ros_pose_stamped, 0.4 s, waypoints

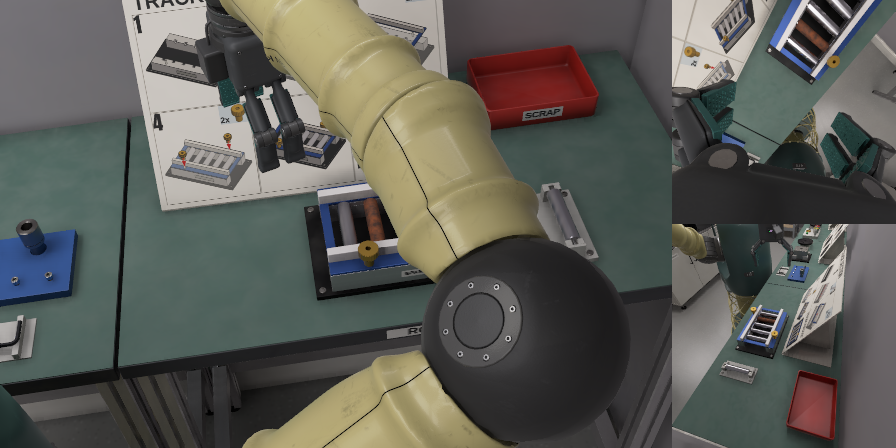R 563 81 1081, 0 0 -100, -25 -97 0, 112. Camera 219 -543 1700, 38 55 -74, 77 -63 -7
pose: {position: {x: 0.5629, y: 0.0809, z: 1.0810}, orientation: {x: 0.992, y: -0.126, z: -0.002, w: 0.000}}
gripper: {position: 0.1119}

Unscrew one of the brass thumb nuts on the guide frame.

pose: {position: {x: 0.6130, y: 0.0352, z: 1.0204}, orientation: {x: 0.960, y: -0.279, z: 0.000, w: 0.002}}
